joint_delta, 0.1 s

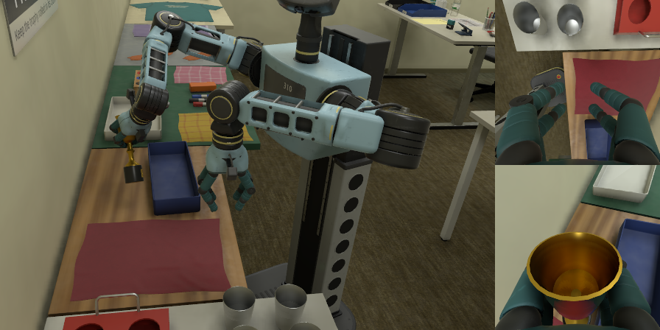R joints 111 26 -116 101 -99 104 67, 494 -214 171, 19 -63 -75, -98 -10 -17, 0, tips 19 -8 128, 19 3 129, -19 3 130, -19 -7 130. L joints 131 62 -117 118 -70 91 31, 405 248 227, 0 0 -100, 93 -35 0, 35, tips 19 25 130, 19 -26 130, -19 -26 130, -19 25 130. Torso joints 638. Base. Camera 767 941 767, -44 -74 -50, -88 48 6

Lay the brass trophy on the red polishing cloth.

R465446568425578463565500t500513494i500478487m500469477r500531478 L484491493498488478504499t500503501i500497501m500497501r500503501 B500500500
